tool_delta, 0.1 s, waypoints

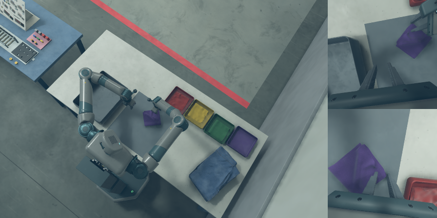R 51 2160 760, 3 100 3, 60 -4 80, 35. L -197 2029 754, 0 100 0, 80 0 -61, 40. Base. Camera 2976, 5 94 34, 100 -5 0

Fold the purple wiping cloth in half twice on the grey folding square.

R500499502495500500502 L501501500 B500500500
